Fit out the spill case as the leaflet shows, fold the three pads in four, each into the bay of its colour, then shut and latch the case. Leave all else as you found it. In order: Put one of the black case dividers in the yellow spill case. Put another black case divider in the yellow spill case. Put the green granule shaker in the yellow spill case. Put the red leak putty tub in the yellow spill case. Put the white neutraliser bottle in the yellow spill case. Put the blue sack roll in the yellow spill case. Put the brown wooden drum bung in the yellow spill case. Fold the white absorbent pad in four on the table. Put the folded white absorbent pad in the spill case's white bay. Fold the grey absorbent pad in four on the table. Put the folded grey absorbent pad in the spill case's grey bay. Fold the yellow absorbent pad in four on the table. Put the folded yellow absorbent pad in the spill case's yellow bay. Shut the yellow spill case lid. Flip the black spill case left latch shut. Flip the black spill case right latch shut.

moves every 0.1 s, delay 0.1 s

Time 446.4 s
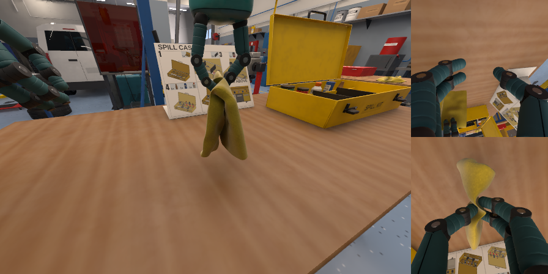C530 R505511315500600500401500487000t500490645i512506645m488505648e577459293 L439512307520591537454475585040t500529646i512472647m488472647e374447233 E492530

hold
hold
hold
R504497498500496500500 L499499499
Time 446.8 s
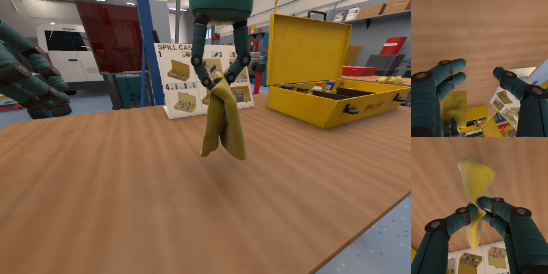C530 R505511315500600500401500487000t500490645i512506645m488505648e577459293 L439512307520591537454475585040t500529646i512472647m488472647e374447233 E492530

R509493496500492500500 L499498498
R513489495500487500500 L499497497
R516486495499484500500 L498498497
R517485494499483500500 L498497498500499499500
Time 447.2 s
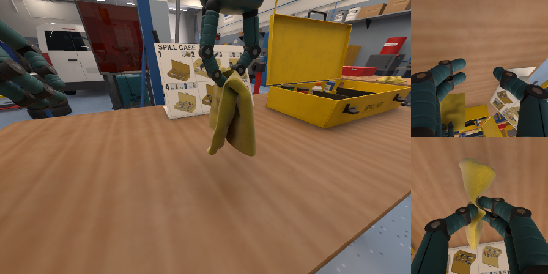C530 R510508313500600500404500472000t500490645i512506645m488505648e581457293 L439511306520591537454475585040t500529646i512472647m488472647e374446233 E492530

R517485493500483500500 L499496498
R517485493500483500500e516490493 L499496497
R516485494500482500500 L499497497
R516486494500482500500 L499497498
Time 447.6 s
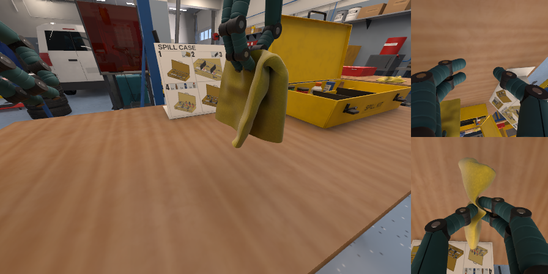C530 R517501310499600500414499448000t500490645i512506645m488505648e588454290 L438510305521591537453476585040t500529646i512472647m488472647e373446231 E492530

R517488493499483499500 L498497498500499499500
R518489493499483499500 L499497498
R517491493500483500500 L499498498
R518492493500483500500 L499498498501499500500
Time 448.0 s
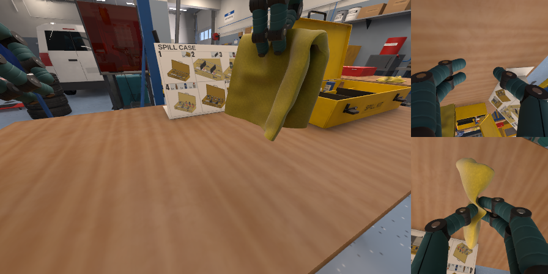C530 R525496307500600500432499427000t500490645i512506645m488505648e595452287 L438509304521590537452476585040t500529646i512472647m488472647e373445229 E492530

R519493492500483500500 L499497498
R519494492500483500500 L499497497
R519496494500483500500 L498497497
R519497494500483500500 L498496497500499499500
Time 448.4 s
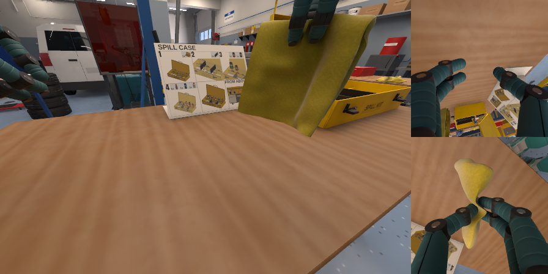C530 R533493304499600500453500412000t500490645i512506645m488505648e602452283 L437507303521590538451476584040t500529646i512472647m488472647e372445228 E492530

R520497493499482499500 L499496497
R521496493499482499500 L499497498
R521496494500483500500i500495498 L498497498
R521495494500483500500e518496484 L498497498
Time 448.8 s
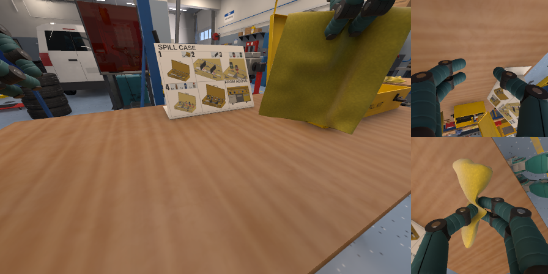C530 R542491301500600499479499402000t500490645i512506645m488505648e610452278 L437506301521590539451476583040t500529646i512472647m488472647e372445226 E492530

R521495493500483500500 L499497498500499500500
R518495494500485500500 L498498498500499499500
R515496495500486500500 L498499498
R512496496500489500500 L499498498
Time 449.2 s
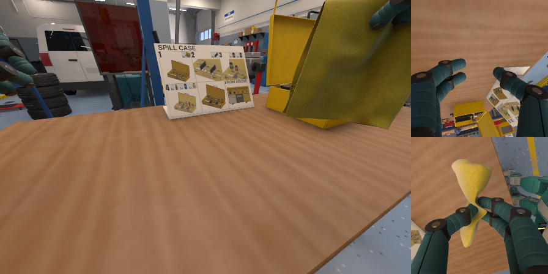C530 R551490298500600500503500400000t500490645i512506645m488505648e617451271 L436505301522590539449476583040t500529646i512472647m488472647e371444224 E492530

R510497498500493499500
R506498499500496499500 L500499499
hold
hold
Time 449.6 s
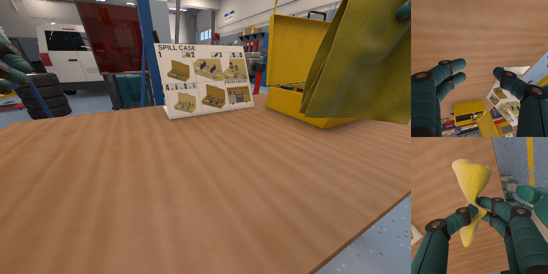C530 R554488297500600500513500401000t500490645i512506645m488505648e620451268 L436504300522590539450476583040t500529646i512472647m488472647e371444223 E492530

hold
hold
B500499500
B500497501
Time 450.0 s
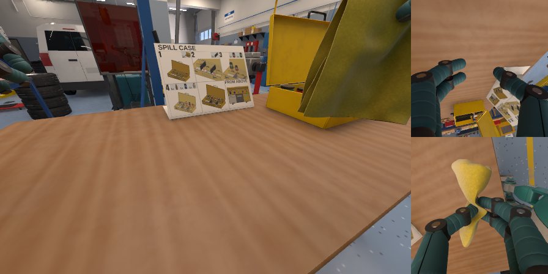C530 R554488297500600500513500401000t500490645i512506645m488505648e620451268 L436504300522590539450476583040t500529646i512472647m488472647e371444223 E492530

B501495501
B501493501
B501491502
R500500500 B501490502
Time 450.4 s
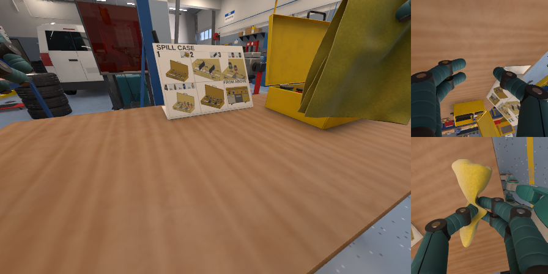C530 R554488297501600500513500401000t500490645i512506645m488505648e619451268 L436504300522590539450476583040t500529646i512472647m488472647e371444223 E492530

B502488502
B502486502
B502485503
B502484504
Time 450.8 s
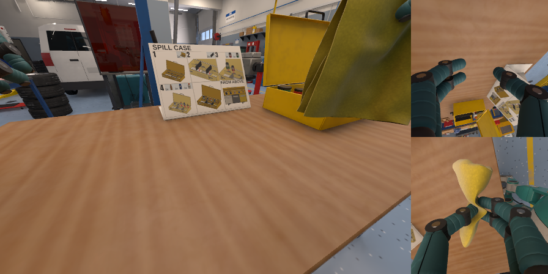C530 R554488297501600500513500401000t500490645i512506645m488505648e620451268 L436504300522590539450476583040t500529646i512472647m488472647e371444223 E492530

B502482504
B503480504
B503479504
B503477504
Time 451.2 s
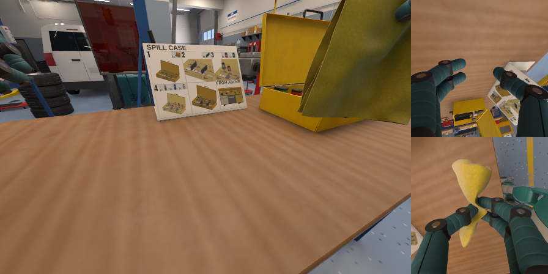C530 R554488297501600500513500401000t500490645i512506645m488505648e619451267 L436504300522590539450476583040t500529646i512472647m488472647e370444223 E492530

B503476504
B503474505
B504473506
B504472506
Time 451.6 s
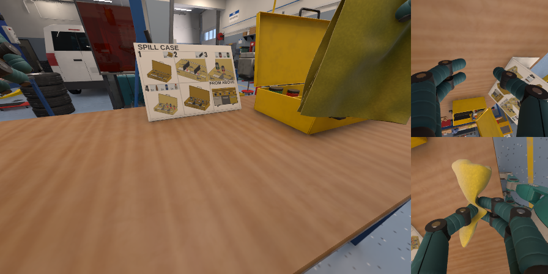C530 R554488297501600500513500401000t500490645i512506645m488505648e620451268 L436504300522590539450476583040t500529646i512472647m488472647e371444223 E492530

B504471505
B504469506
B504468506
R501500500500500501500 B504468506
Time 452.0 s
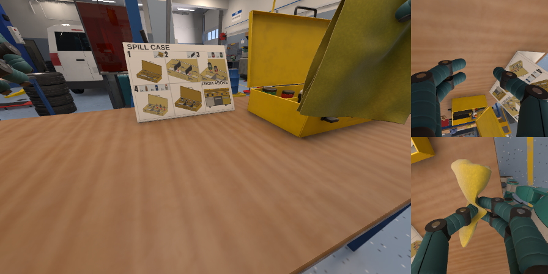C530 R554488297501600500513500401000t500490645i512506645m488505648e618451267 L436504300522590539450476583040t500529646i512472647m488472647e369444223 E492530

B505467507
B505465507
B505464507
B505464507
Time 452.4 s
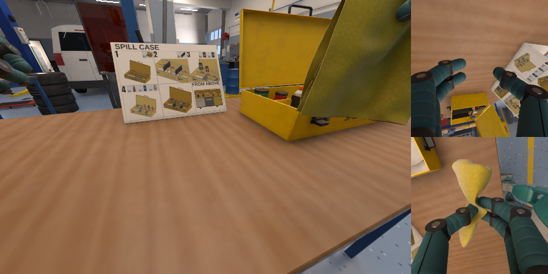C530 R554488297500600500513500401000t500490645i512506645m488505648e618451267 L436504300522590539450476583040t500529646i512472647m488472647e369444223 E492530

B505463507
B505462507
B505462508
B505462508
